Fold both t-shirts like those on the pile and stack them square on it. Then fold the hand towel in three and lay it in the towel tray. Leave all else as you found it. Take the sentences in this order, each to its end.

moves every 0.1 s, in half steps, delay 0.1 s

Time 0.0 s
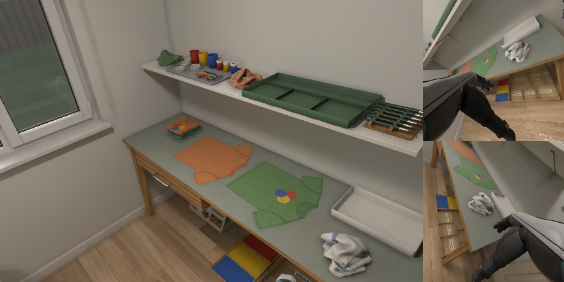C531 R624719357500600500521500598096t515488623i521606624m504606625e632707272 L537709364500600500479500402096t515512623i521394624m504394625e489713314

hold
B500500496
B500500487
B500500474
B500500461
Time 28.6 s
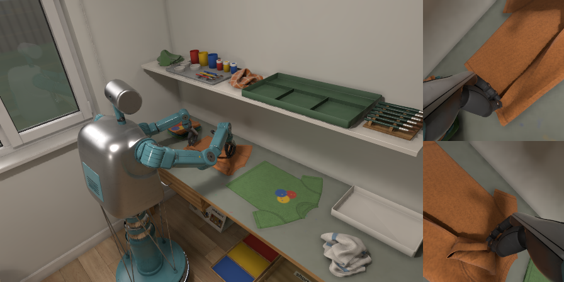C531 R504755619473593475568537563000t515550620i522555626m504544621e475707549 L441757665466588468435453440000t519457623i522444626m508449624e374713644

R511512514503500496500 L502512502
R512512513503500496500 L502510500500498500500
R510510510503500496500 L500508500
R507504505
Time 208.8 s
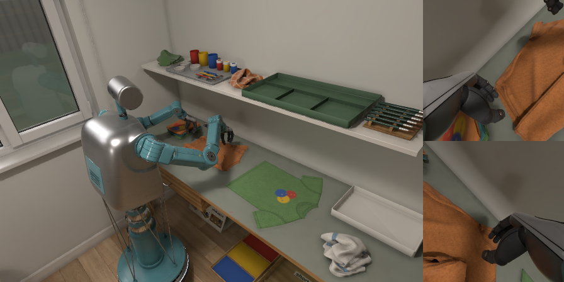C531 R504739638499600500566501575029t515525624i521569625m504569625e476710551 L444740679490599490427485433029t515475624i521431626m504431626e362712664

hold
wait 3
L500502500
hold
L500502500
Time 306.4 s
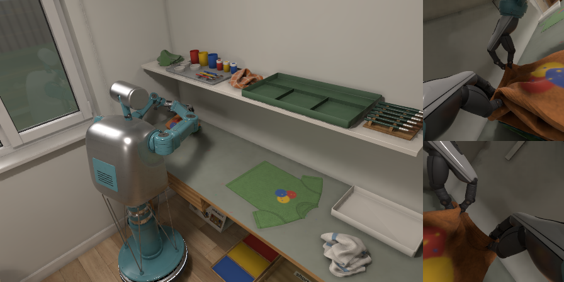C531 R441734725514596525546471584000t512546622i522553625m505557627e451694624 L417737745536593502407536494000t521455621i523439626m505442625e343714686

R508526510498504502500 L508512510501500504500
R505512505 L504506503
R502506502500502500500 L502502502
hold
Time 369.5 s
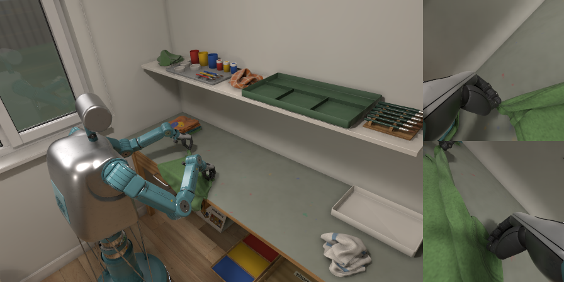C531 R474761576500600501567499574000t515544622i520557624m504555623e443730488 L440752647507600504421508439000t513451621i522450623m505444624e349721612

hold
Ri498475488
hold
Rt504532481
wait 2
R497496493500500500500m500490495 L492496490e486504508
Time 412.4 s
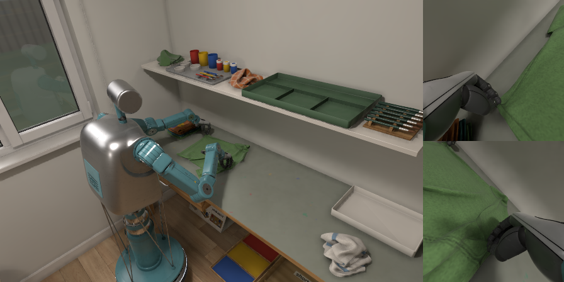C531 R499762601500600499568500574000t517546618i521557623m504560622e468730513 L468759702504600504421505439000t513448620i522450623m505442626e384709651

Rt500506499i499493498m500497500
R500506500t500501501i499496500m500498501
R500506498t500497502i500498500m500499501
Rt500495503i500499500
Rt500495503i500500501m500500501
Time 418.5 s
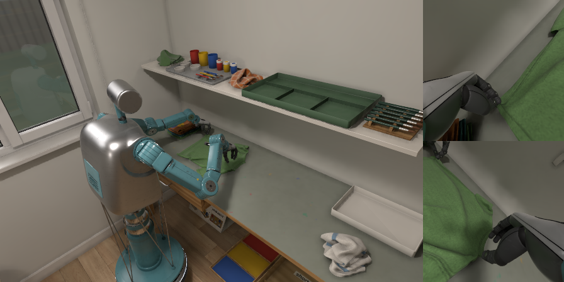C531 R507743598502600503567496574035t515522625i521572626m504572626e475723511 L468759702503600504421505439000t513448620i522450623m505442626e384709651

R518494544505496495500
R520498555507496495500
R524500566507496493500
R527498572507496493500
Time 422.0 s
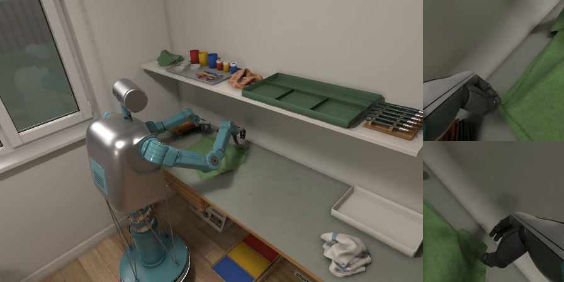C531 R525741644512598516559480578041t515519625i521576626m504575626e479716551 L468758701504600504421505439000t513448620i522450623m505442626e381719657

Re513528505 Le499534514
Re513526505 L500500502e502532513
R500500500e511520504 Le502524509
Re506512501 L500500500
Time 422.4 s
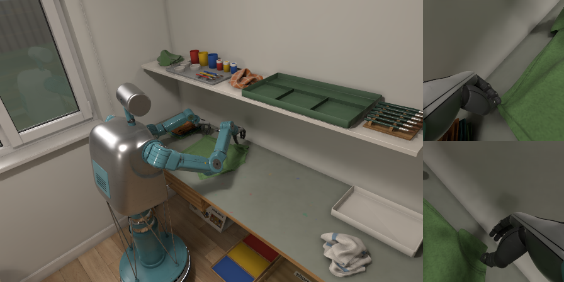C531 R525741644513598516559479578041t515519625i521576626m504575626e482722552 L468759702504600504421505439000t513448620i522450623m505442626e381726659

hold
hold
hold
hold
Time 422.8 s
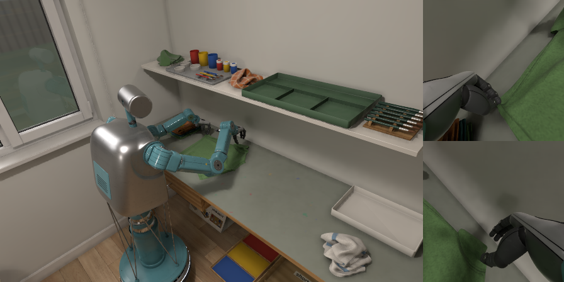C531 R525741644513598516559479578041t515519625i521576626m504575626e483723552 L468758702504600504421505439000t513448620i522450623m505442626e381727660

R508512510498500502500i500499500
R519522520497502504500t500502500i500497500m500498500
R525530527495502503500
R530532532495502503500t500503500i500497500m500497500
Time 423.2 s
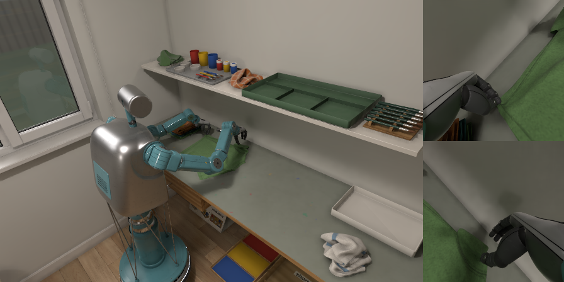C531 R527744647511598515560482578039t515519625i521574626m504574626e482722555 L468759702504600504421505439000t513448620i522450623m505442626e381727660

R531534530495504505500t500505499i500496499m500498499
R525532527495504505500t500502500i500498500m500498500
R517530518493504505500t500503499i500497499m500498499
R510528510493502503500t501508499i500494499m500497499
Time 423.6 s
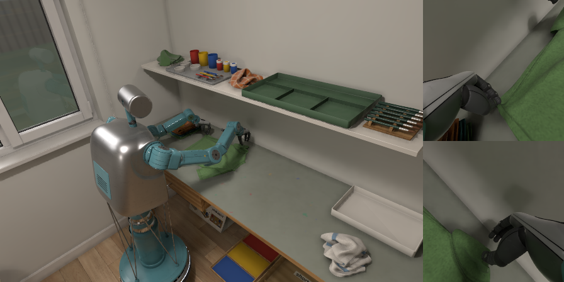C531 R533751653507599510562487577032t515523624i521570625m504571625e481715564 L468759702503600504421505439000t513448620i522450623m505442626e381727660

R505528505t500501500i500499500m500499500
R504526503500500502500t500506499i500496499m500498500
R502526500t499498501i500501501m500499501
R500522500498502500500t500502500i500499500m500499500
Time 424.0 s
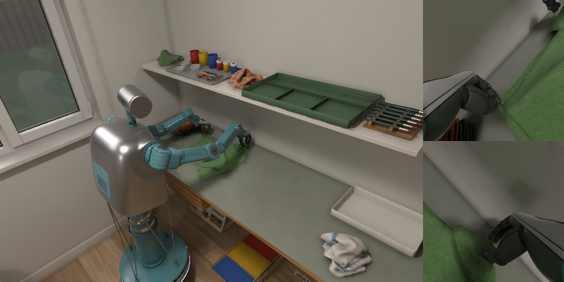C531 R534757653506600508563491577024t515528623i521566624m504569625e479711569 L468759702503600504421505439000t513448620i522450623m505442626e381727660

R498518500498502500500t501508498i500495499m500497499
R500512500t500499500i500501500m500499500
hold
hold
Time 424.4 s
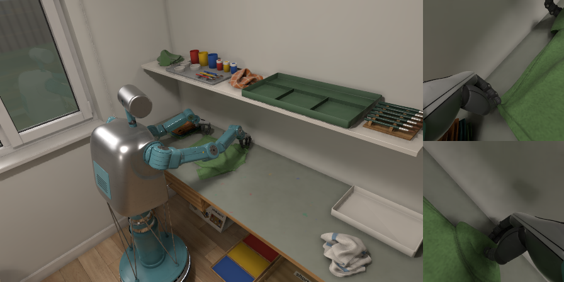C531 R534760653506600507564491577021t516530623i521565625m504567625e478711570 L468759702504600504421505439000t513448620i522450623m505442626e381727660

Rt500497501
R500500500
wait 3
R500506500
R500510500
R500510500
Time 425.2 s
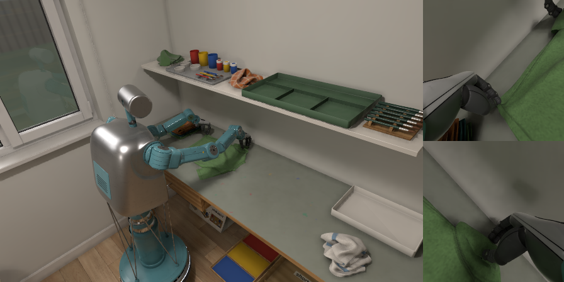C531 R534761653506600507564491577026t515527624i521567625m504568625e478711570 L468759702504600504421505439000t513448620i522450623m505442626e381727660

R500510500
hold
hold
hold
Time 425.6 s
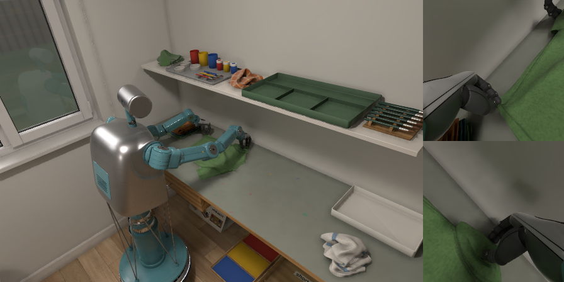C531 R534761654506600507563491577026t515526624i521567625m504568625e478710571 L468759702504600504421505439000t513448620i522450623m505442626e381727660

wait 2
Rt500501500
Rt501510498i500495499m500497499
Rt502519495i499489497m500494498
Rt503525492i499486496m500492498
Rt503527488i499483494m500490497
Rt502517492
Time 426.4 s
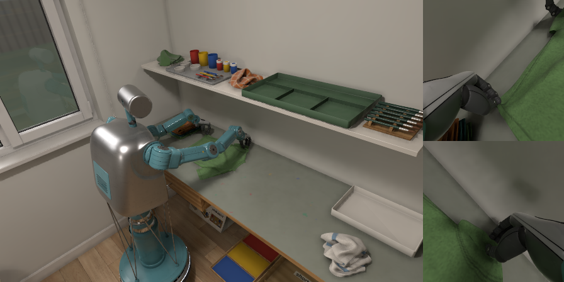C531 R534762654506600507563491577003t516542620i520558623m504562624e477711571 L468759702504600504421505439000t513448620i522450623m505442626e381728660

R500504500t502513495i500490497m500496499
Rt501508497i500492498m500498500
R500506500t500504499i500495499m500499500
Rt500501501i500497500m500500501
R500508498t500498501i500498500
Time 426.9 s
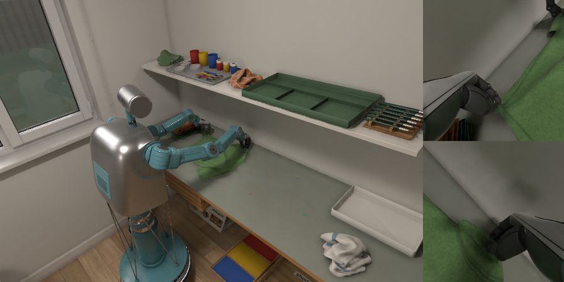C531 R534762654506600507563491577000t516543621i521558624m504559624e477711571 L468759702504600504421505439000t513448620i522450623m505442626e381727660

Rt500497502i500499500m500500501
Rt500496501i500499500
Rt500494502i500500501m500501500
R500510498t499493503i500502501
Rt500499501i500498499m500499500
Rt500505499i500494498m500496499
Rt501507497i500492497m500495498
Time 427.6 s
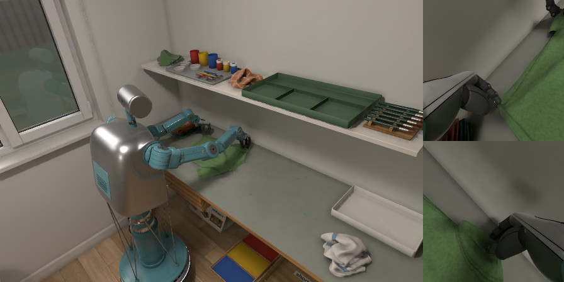C531 R534762654506600507563491577001t516543622i521559625m504559625e477710571 L468759702504600504421505439000t513448620i522450623m505442626e381727660

Rt502514494i499487495m500493497
R500508498t502518492i499485494m501493497
Rt504527485i498478490m501490496
Rt504530483i498477489m501490495
R500508500t504530482i497476488m500489495
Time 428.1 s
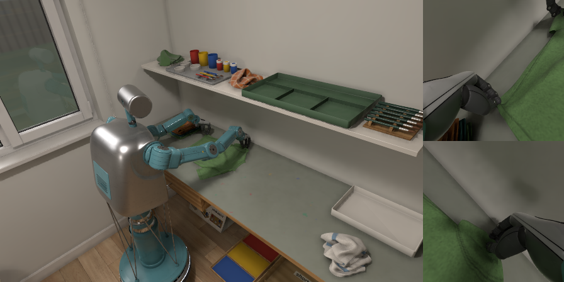C531 R534762654506600507563491577000t517545621i523558625m504556624e477711571 L468759702504600504421505439000t513448620i522450623m505442626e381727660

R500508500m500489495
Rt504530482i496476488
Rm502489495
hold
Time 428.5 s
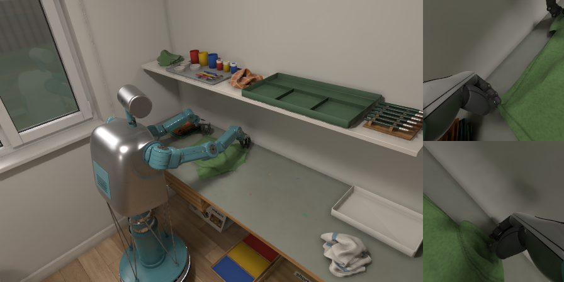C531 R534762654506600507563491577000t515546621i521558625m503555624e477710571 L468759702504600504421505439000t513448620i522450623m505442626e381727660

Ri498475487m501488494
hold
hold
R504500499500500500500 L502498502
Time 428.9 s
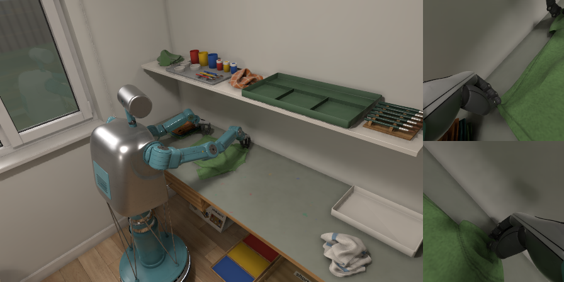C531 R534762654506600507563491577000t515546621i521558625m503555624e477710571 L468759702504600504421505439000t513448620i522450623m505442626e381727660

R508492500502500498500 L502494502500500498500
R510478500505502497500 L501490504503500496500
R508468500507504495500 L499488506503500494500
R506462499507504493500 L497486506503500494500
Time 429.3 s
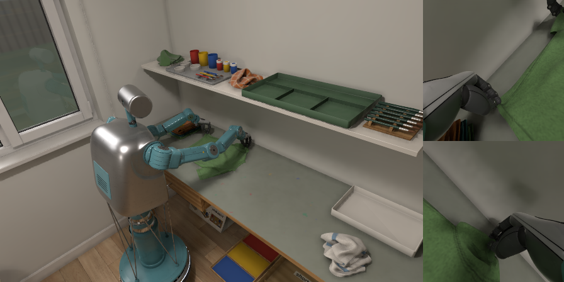C531 R535759654507599509564488576000t515546621i521558625m503555624e478711570 L468757702505600505421507439000t513448620i522450623m505442626e381728660

R504462499505504495500 L497486504503500494500
R503460496505504495500 L496484499503500494500
R497458493507502495500 L494484497503500494500
R492460488505504495500 L491484496505500495500
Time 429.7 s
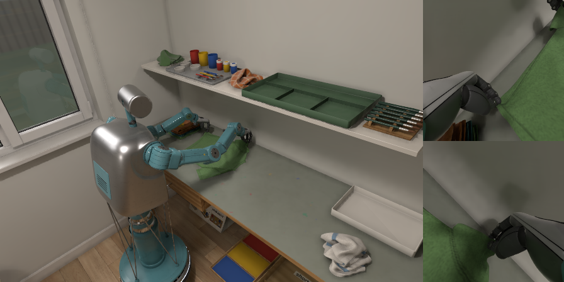C531 R536750654512598514565482573000t515546621i521558625m503555624e480713566 L468754703510599507422512439000t513448620i522450623m505442626e379728660

R490462488505504495500 L489484496505500495500
R488468489505502497500 L491486494503500494500
R492478488503502496500 L495490495503500496500
R495488493 L497494495
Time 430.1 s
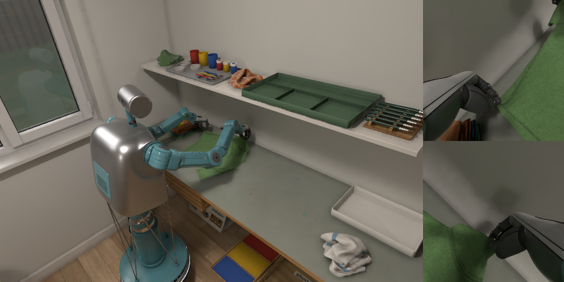C531 R534743651515597517566477571000t515546621i521558625m503555624e481717561 L466751702514599510422517440000t513448620i522450623m505442626e376731660

hold
L500500500
hold
hold
hold
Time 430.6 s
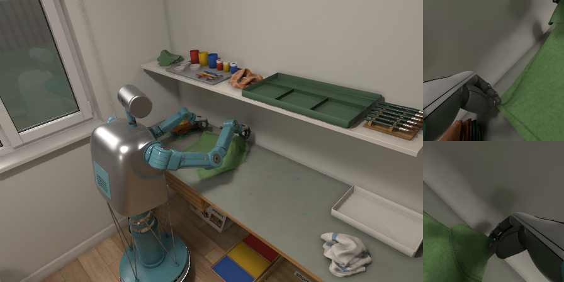C531 R534742651516597517566477571000t515546621i521558625m503555624e481718560 L466750701514598511422517440000t513448620i522450623m505442626e375731660

hold
R491492492502500498500 L496496497500500498500
R481484484505500497500 L493494495503500496500
R471478472507500495500 L487492491505500495500
R464478464507500493500 L486492489505500495500
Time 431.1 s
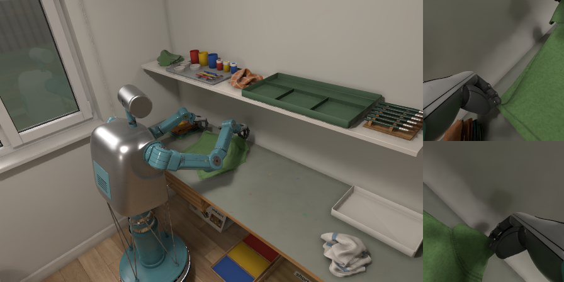C531 R531740649518596519566474571000t515546621i521558625m503555624e482720558 L465749701515598512422519440000t513448620i522450623m505442626e374732660

R459482459507502493500 L484494489505500493500
R457488459507502493500 L482498488505500493500
R453498458507500493500 L480500486505500493500
R451506458507500495500e490536449 L479504482505502493500
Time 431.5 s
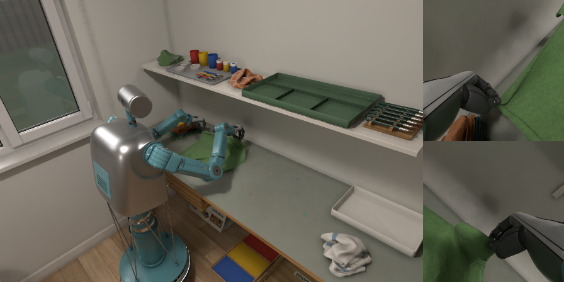C531 R523736640523594525565466568000t515546621i521558625m503555624e481728548 L462748698520597516424526441000t513448620i522450623m505442626e369735659

R451514458507502495500e488534449 L478510479505502493500
R451520458505502495500 L480514480505500493500
R453526460505502495500 L481516482505500495500
R458530463505502495500 L483516482505500495500
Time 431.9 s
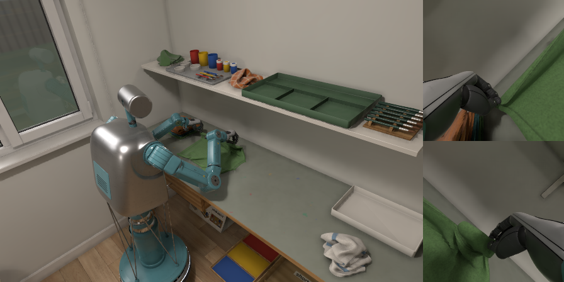C531 R512739631527592529564460566000t514546621i521558625m503555624e478736537 L457750694525595519425532442000t513448620i522450623m505442626e362740657

R465532469505500495500 L485516485505500495500
R470532474503500496500 L486516487503500494500
R474536479503500496500 L490516490503500494500
R475538481503500496500 L492518490503500494500
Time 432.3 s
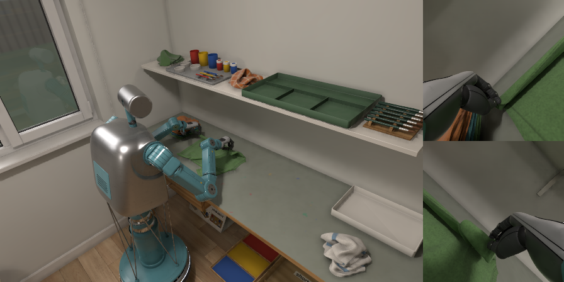C531 R506745626530590532563456564000t514546621i521558625m503555624e472743528 L455753692529593522426536443000t513448620i522450623m505442626e357744653

R481534484503500496500 L493516493505500495500
R488526489 L497510495
R493514495 L498506498502500498500
hold
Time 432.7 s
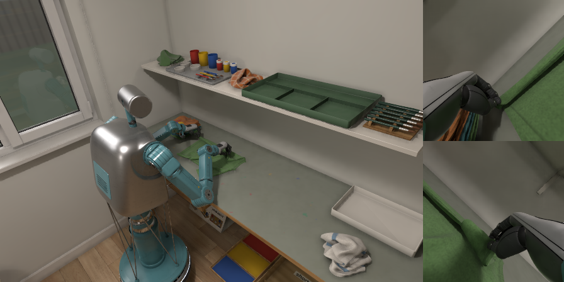C531 R502752623532588534562453563000t514546621i521558625m503555624e467746522 L453756690532592525427540444000t513448620i522450623m505442626e353746651

L500502500
hold
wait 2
R496504497 L498502500
R491506492500500502500 L498504500
